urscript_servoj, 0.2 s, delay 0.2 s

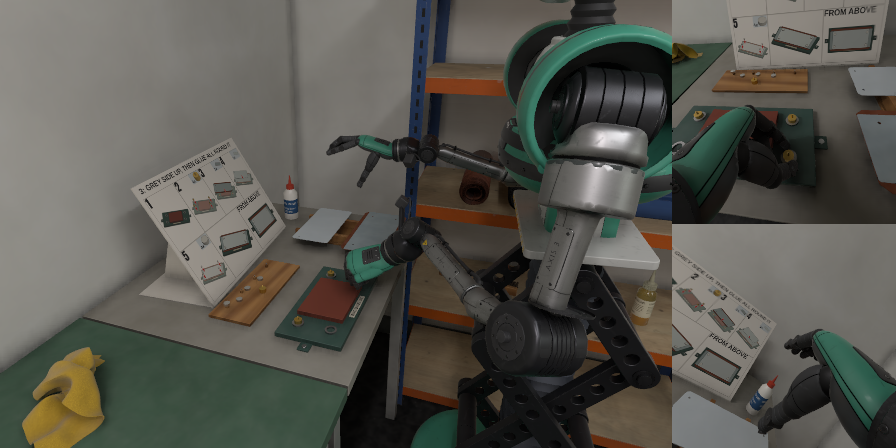R joints -20 18 8 129 6 -25 13, 477 -279 207, 71 -1 -70, 70 0 71, 96, tips 15 -12 123, 21 106 124, 4 106 125, -13 107 122, -28 104 102. L joints 7 22 -56 110 -20 -62 98, 379 -36 28, 19 -48 -86, -94 -35 -1, 9, tips 16 -29 125, 16 -61 126, 7 -45 66, -10 -42 59, -21 -41 53. Torso joints 346. Base. Camera 178 829 579, 26 -87 -43, -96 -28 -1
servoj([-0.3485, 0.3062, 0.1320, 2.2467, 0.1103, -0.4400, 0.2269]) # right
rq_move(0) # right
set_thumb([0.015, -0.012, 0.123]) # right
set_index([0.021, 0.106, 0.124]) # right
set_middle([0.004, 0.106, 0.125]) # right
set_ring([-0.013, 0.107, 0.122]) # right
set_little([-0.028, 0.104, 0.102]) # right
servoj([0.1270, 0.3901, -0.9825, 1.9233, -0.3430, -1.0837, 1.7063]) # left
rq_move(231) # left
set_thumb([0.016, -0.029, 0.125]) # left
set_index([0.016, -0.061, 0.126]) # left
set_middle([0.007, -0.045, 0.066]) # left
set_ring([-0.010, -0.042, 0.059]) # left
set_little([-0.021, -0.041, 0.053]) # left
set_torso([0.346])
set_base([0.000, 0.000, 0.0000])

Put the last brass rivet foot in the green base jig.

servoj([-0.3478, 0.3058, 0.1311, 2.2438, 0.1098, -0.4383, 0.2266]) # right
servoj([0.1620, 0.4022, -0.9277, 1.9615, -0.3046, -1.1296, 1.7299]) # left
rq_move(220) # left
set_thumb([0.015, -0.027, 0.125]) # left
set_index([0.015, -0.067, 0.125]) # left
set_middle([0.007, -0.044, 0.073]) # left
set_ring([-0.010, -0.042, 0.063]) # left
set_little([-0.020, -0.039, 0.058]) # left
set_base([0.000, 0.000, 0.0001])
